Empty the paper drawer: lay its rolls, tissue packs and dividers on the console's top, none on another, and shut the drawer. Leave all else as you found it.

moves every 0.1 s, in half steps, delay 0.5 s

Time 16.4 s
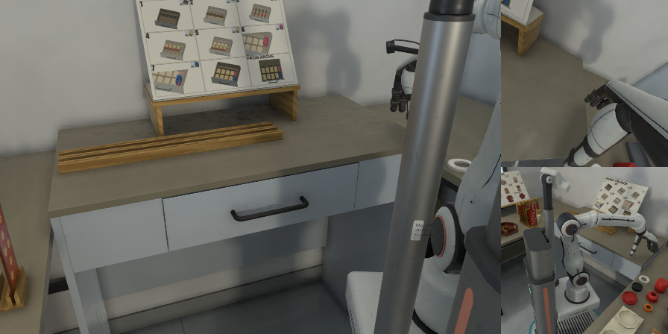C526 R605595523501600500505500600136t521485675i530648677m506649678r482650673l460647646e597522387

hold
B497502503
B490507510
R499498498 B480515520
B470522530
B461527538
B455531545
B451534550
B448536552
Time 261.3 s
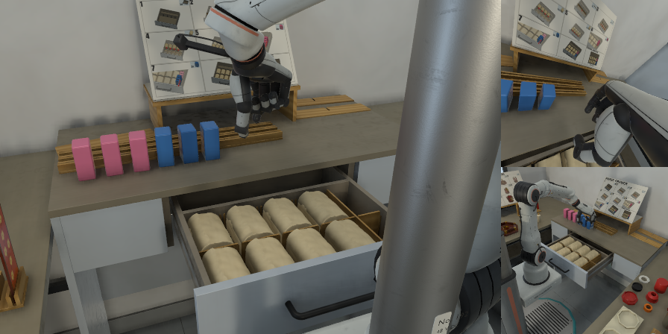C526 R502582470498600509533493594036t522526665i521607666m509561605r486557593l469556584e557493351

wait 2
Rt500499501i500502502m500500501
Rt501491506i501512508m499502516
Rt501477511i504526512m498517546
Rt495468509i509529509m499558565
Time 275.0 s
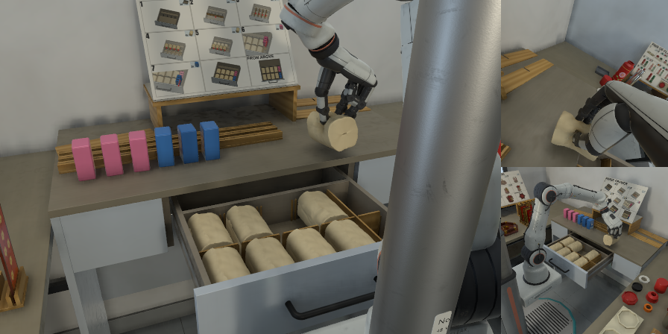C526 R557586501494599514594501534021t521533677i534573678m510577680r486561579l469559572e552498377

R547496580t501517497
R544498579i498493498m499489496
R541502576t501517497i498493497
R538506569
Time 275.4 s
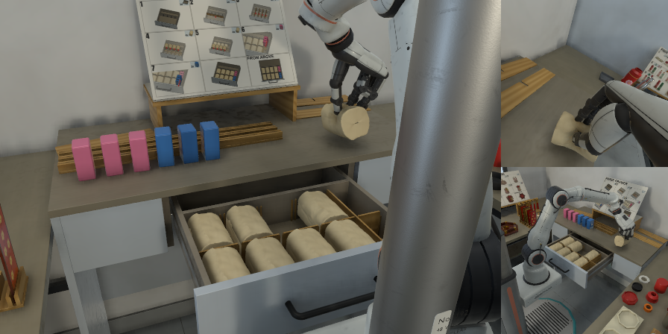C526 R568586519494599514594501534019t521534677i534572678m509575680r486561579l469559572e554504392

R533510562t501517497m499490495
R526512550
R518512540
R514510531t502517496
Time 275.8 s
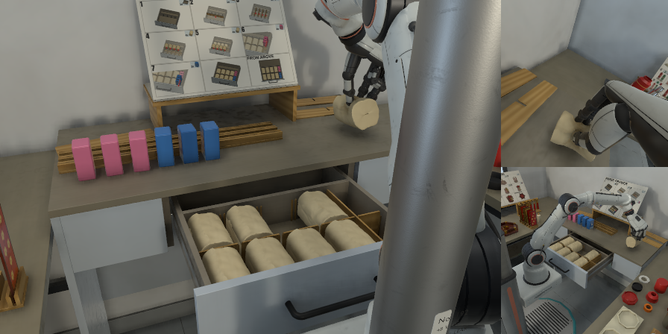C526 R579586537494599514594501534017t521535677i534572679m510575681r486561579l469559572e557515408

R508506520
R504502509
R499500503
hold
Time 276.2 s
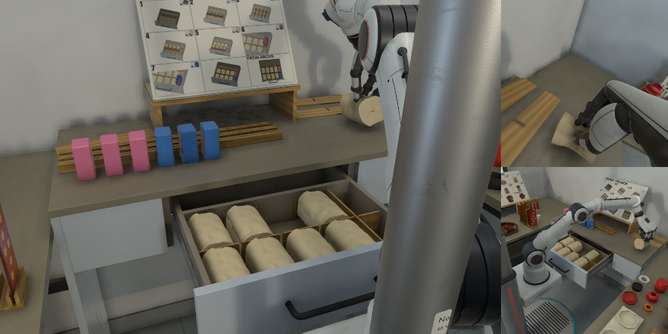C526 R587588550494599515594501534012t521536678i532565676m509573680r486561579l469559572e559530421

R499498498502500499500
R499498498
hold
hold
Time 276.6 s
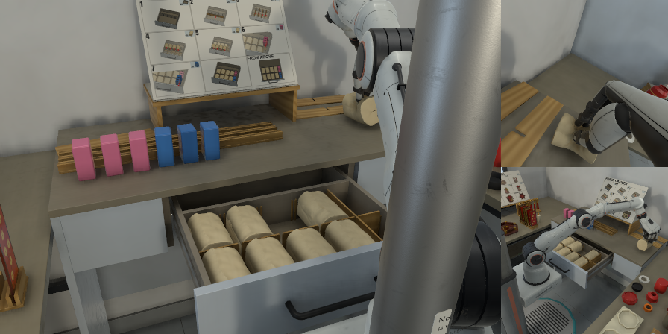C526 R589590556494599515594500534010t521537677i532565676m509573680r486561579l469559572e560537426

hold
R497498499t502515497
hold
hold
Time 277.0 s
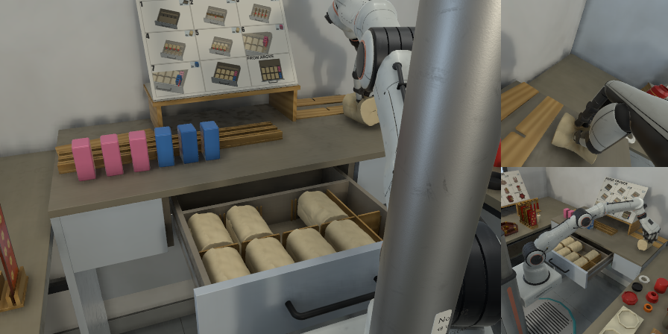C526 R589590556494599516594500534009t521538677i532564676m509573680r486561579l469559572e560537426

hold
hold
hold
hold
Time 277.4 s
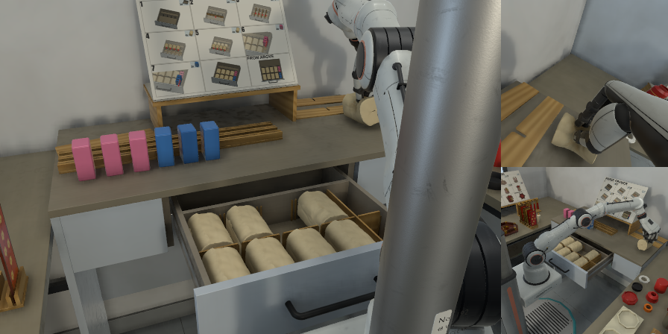C526 R589590556494599516594500534009t520538677i532564676m509573680r486561579l469559572e560537426

hold
hold
hold
hold
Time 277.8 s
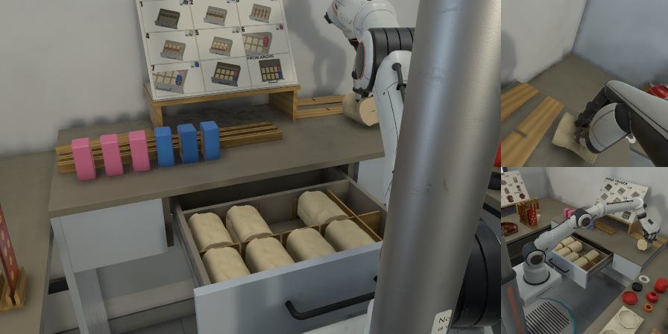C526 R589590556494599516594500534008t521539677i532563676m509573680r486561579l469559572e560537426

hold
hold
hold
hold
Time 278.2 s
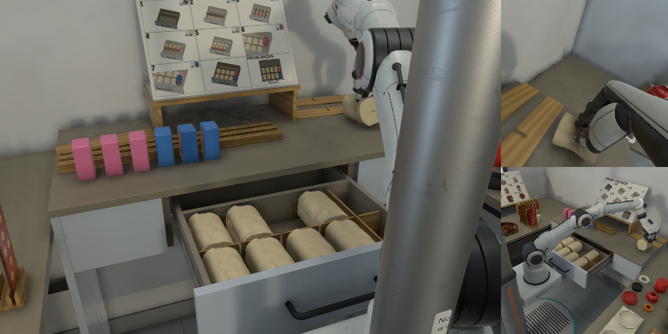C526 R589590556494599516594500534007t521539677i532563675m509573680r486561579l469559572e560537426

hold
hold
hold
hold
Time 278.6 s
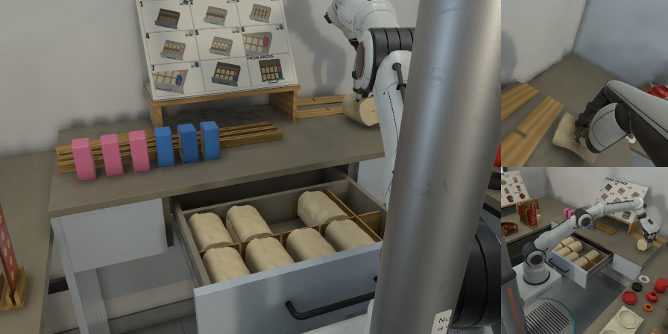C526 R589590556494598516594500534007t521540677i532563675m509573680r486561579l469559572e560537426

hold
hold
hold
hold
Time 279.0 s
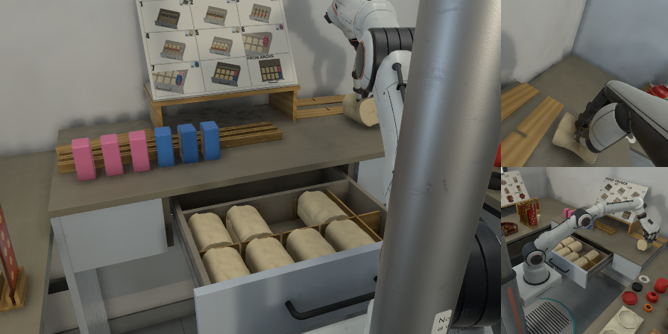C526 R589590556494598516594500534006t521540677i531562675m509573680r486561579l469559572e560537426

hold
hold
hold
hold
hold
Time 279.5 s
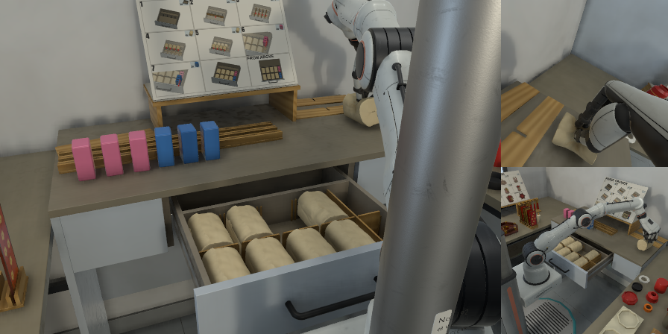C526 R589590556494599516594500534005t521541677i531562675m509572680r486561579l469559572e560537426

hold
hold
hold
hold
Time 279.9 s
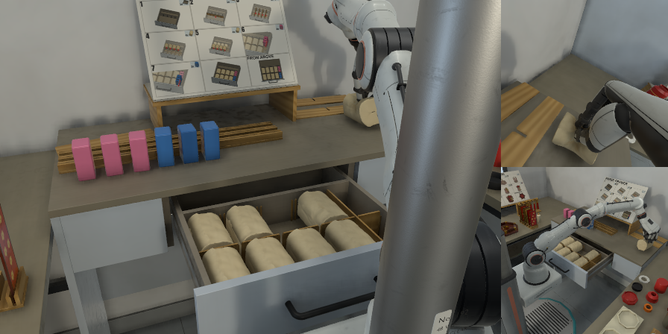C526 R589590556494598516594500534003t521542676i531561675m509572680r486561579l469559572e560537426

hold
hold
hold
hold
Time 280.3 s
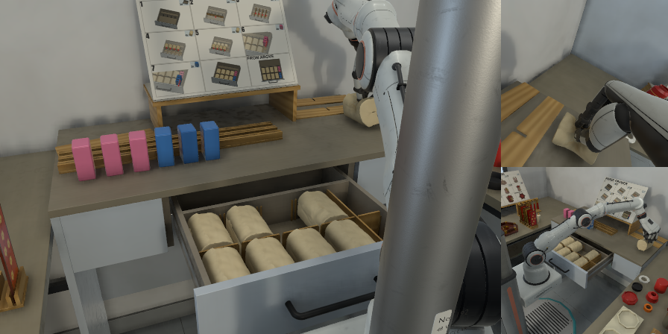C526 R589590556494598516594500534003t521542676i531561675m509572680r486561579l469559572e560537426

hold
hold
Rt501511498
hold
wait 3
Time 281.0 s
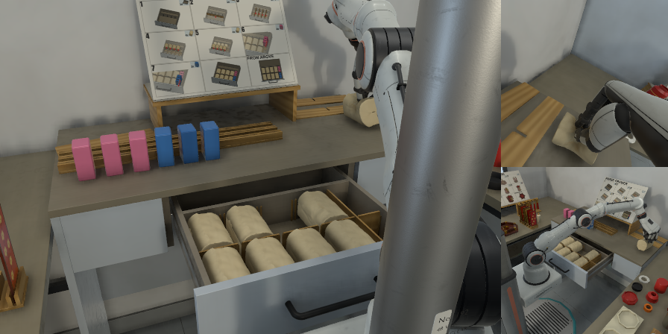C526 R589590556494598516594500534003t521543676i531561675m509572680r486561579l469559572e560537426

hold
hold
hold
hold
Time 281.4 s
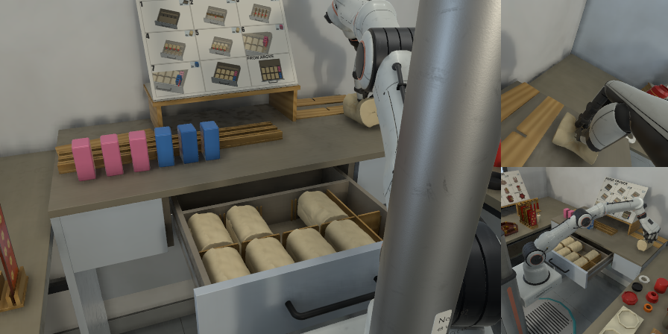C526 R589590556494599516594500534002t520544677i531561675m509572680r486561579l469559572e560537426

hold
hold
hold
hold
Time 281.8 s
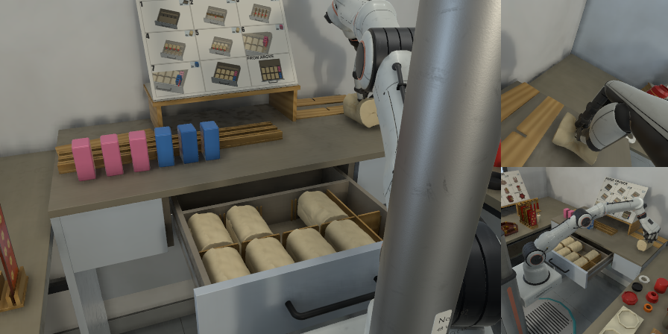C526 R589590556494598516594500534001t520544676i531561675m509572680r486561579l469559572e560537426

hold
hold
hold
hold
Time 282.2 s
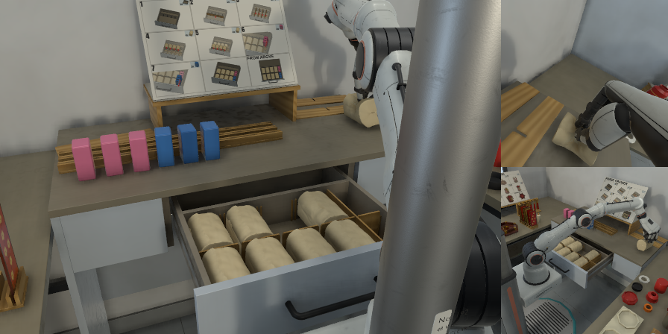C526 R589590556494598516594500534001t520544677i531561675m509572680r486561579l469559572e560537426

Rt502510498
hold
hold
Rt501511497
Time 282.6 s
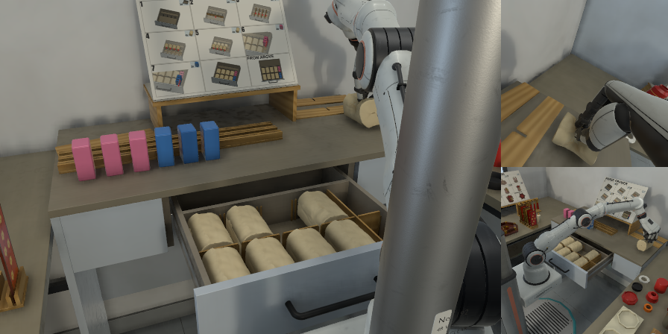C526 R589590556494598516594500534001t520544677i531561674m509572680r486561579l469559572e560537426

hold
hold
hold
hold
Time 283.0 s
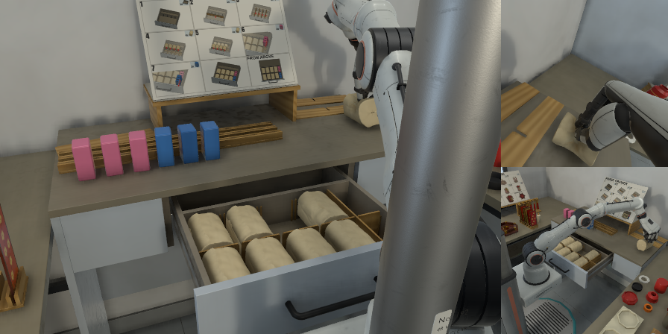C526 R589590556494598516594500534001t521544677i531561674m509572680r486561579l469559572e560537426

hold
hold
hold
hold
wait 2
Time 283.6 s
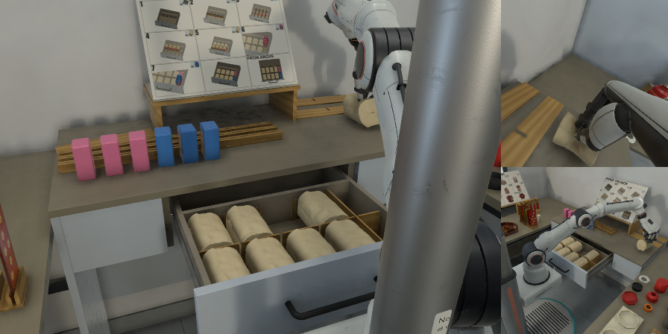C526 R589590556494598516594500534001t521544676i531561674m509572680r486561579l469559572e560537426

hold
hold
hold
hold
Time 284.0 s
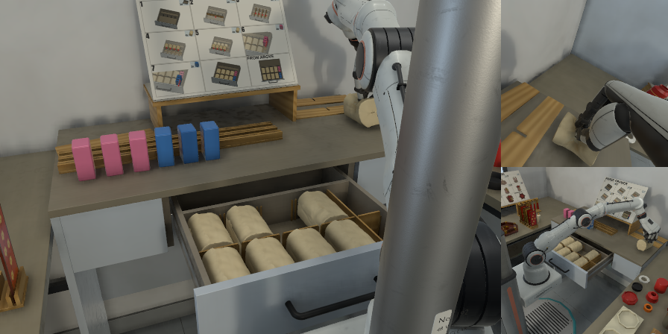C526 R589590556494598516594500534000t521545676i531561674m509572680r486561579l469559572e560537426

hold
hold
hold
hold
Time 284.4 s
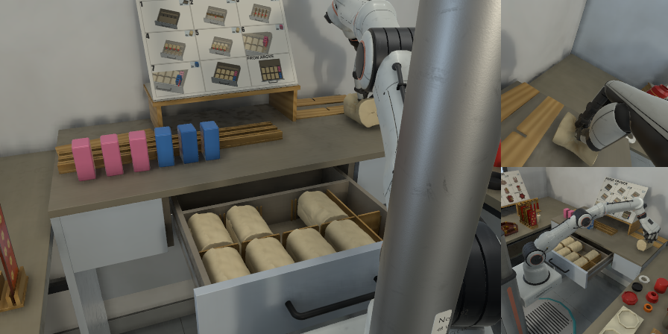C526 R589590556494598516594500534000t521545676i531561674m509572680r486561579l469559572e560537426

hold
hold
hold
hold
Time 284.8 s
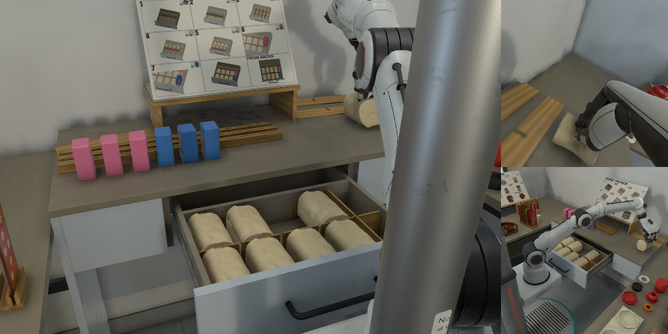C526 R589590556494598516594500534000t521545676i531561674m509572680r486561579l469559572e560537426

hold
hold
hold
hold
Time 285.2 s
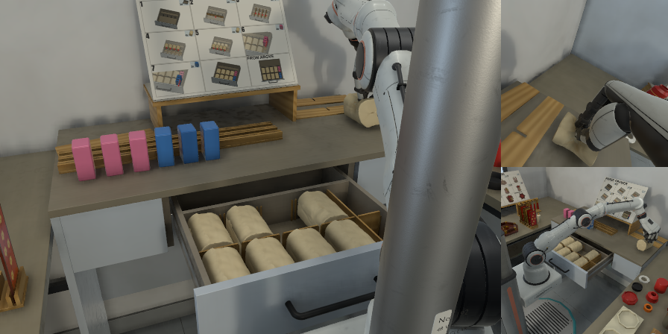C526 R589590556494598516594500534000t521545676i531561674m509572680r486561579l469559572e560537426

hold
hold
hold
hold
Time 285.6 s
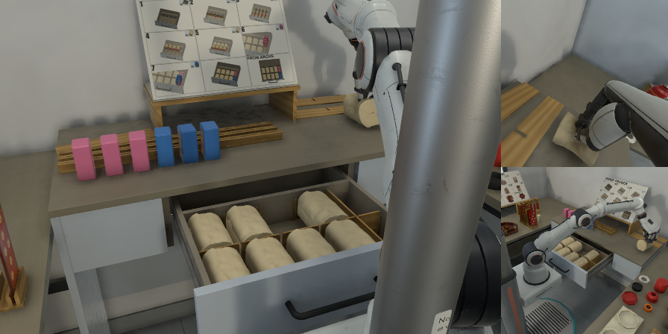C526 R589590556494598516594500534000t521545676i531561674m509572680r486561579l469559572e560537426

hold
hold
hold
hold
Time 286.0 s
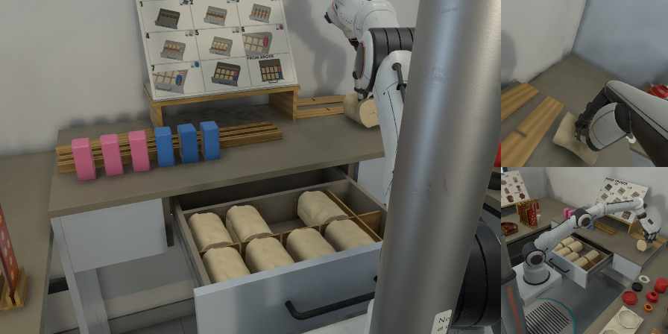C526 R589590556494598516594500534000t521545676i531561674m509572680r486561579l469559572e560537426

hold
hold
hold
hold
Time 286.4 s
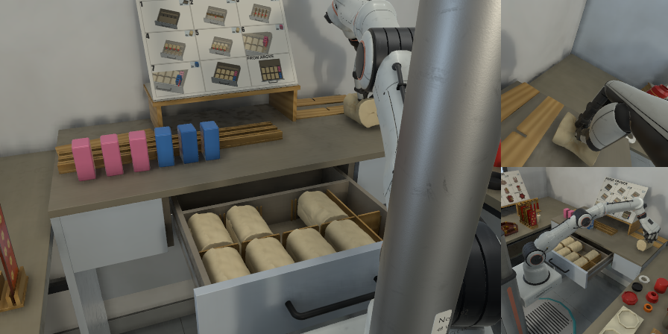C526 R589590556494598516594500534000t521545676i531561674m509572680r486561579l469559572e560537426

hold
hold
hold
hold
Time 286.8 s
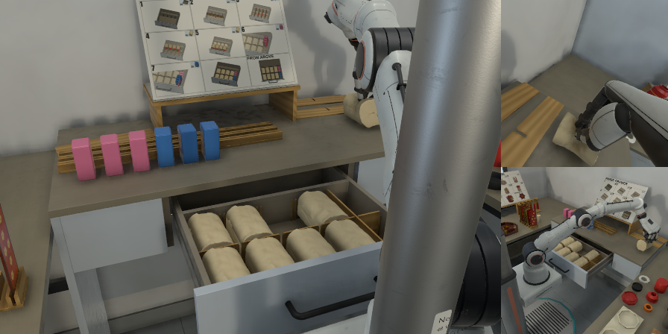C526 R589590556494598516594500534000t521545676i531561674m509572680r486561579l469559572e560537426

R503498497
R506500498
R511500500
R511502500
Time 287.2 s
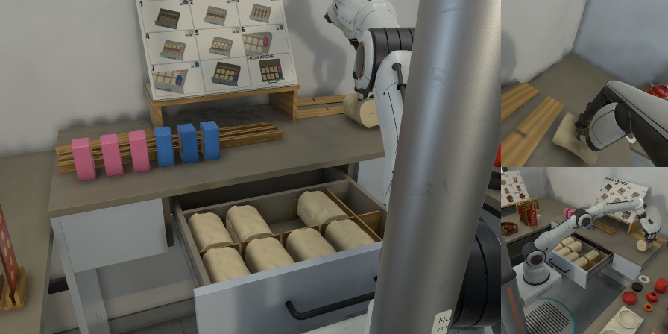C526 R589590556494598516594500534000t521545676i531561674m509572680r486561579l469559572e560537426

R511502500
R508500499
R506502498
R503504497
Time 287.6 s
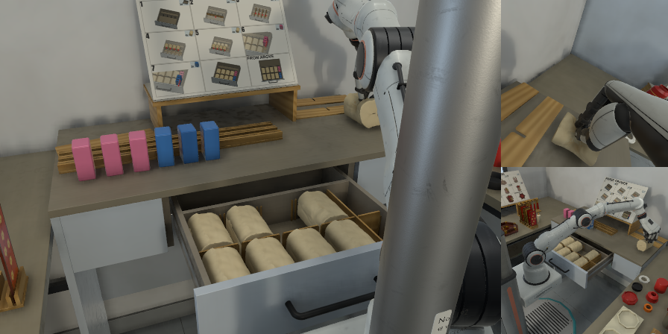C526 R590590556494598516594500534000t521546676i531560674m509572680r486561579l469559572e561537426

R501506497
R499506498
R499498498
hold
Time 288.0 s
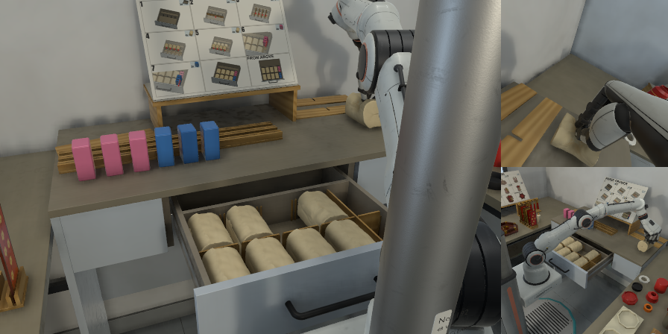C526 R592591556494599516594500534000t521546676i531560674m509572680r486561579l469559572e562538426

hold
hold
hold
hold
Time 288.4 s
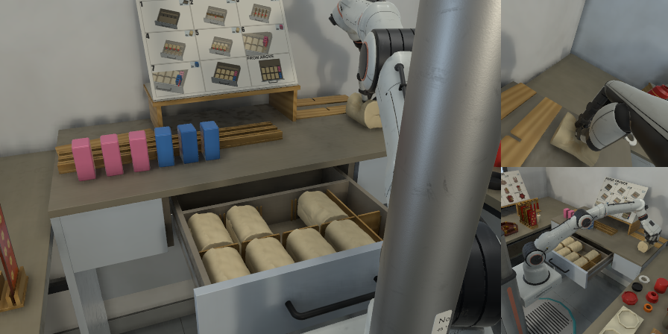C526 R592592556494598516594500534000t521547676i531560674m509571679r486561579l469559572e562538426

hold
R497502497497500499500t501507498i502506502m500495497r499500500
R495500498t501507499i502508503m500500498r500498503l501499504
R492500497t501501500i504520504m500511499r500497509l501498505
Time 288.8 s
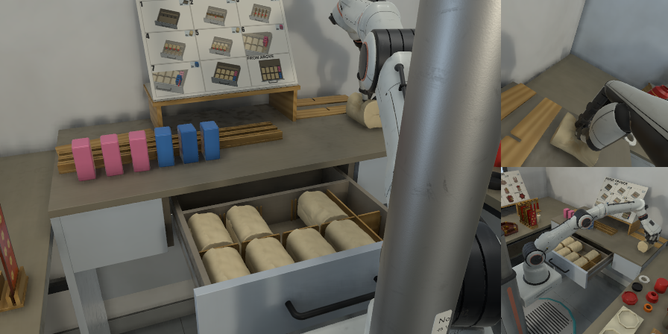C526 R592591556494598516594500534000t521547676i531560674m509570679r486561579l469559572e562538426

R492500497t501494501i503530504m500518500l501497510
R494500496t500486501i501533500m500524499r500499505l500498505
R494500496t500499501i500514500m500506499r500500503
R492500497t501499501i500503500m500501500r500500503l500500503
R492500497t501495500i500501500m500501500r500500503l501500502
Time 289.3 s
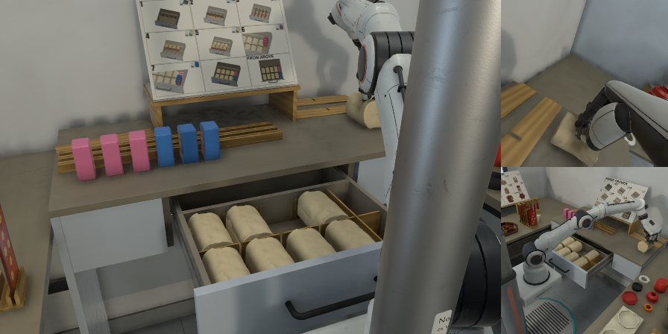C526 R592591556494599515594500535000t521548676i532563676m509573679r486559582l469558574e561539427

R494500496t501485500i500508500m500509500r500500503l501500503
R493498494t501478499i500513500m500514500
R492498497t501474499i500515500m500516500r500499502
R494496496t501476498i500513500m500513500
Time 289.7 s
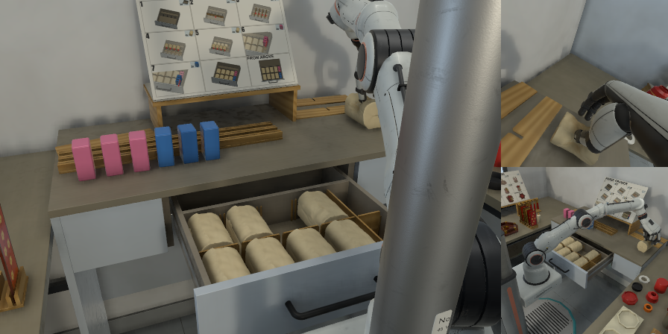C526 R590591556494599515594500535029t521543677i534594678m509593678r486558589l469556581e561538426

R496490495t500483499m500508500
R499480496t500493499
R500478496t499505501
R500480496t499511502
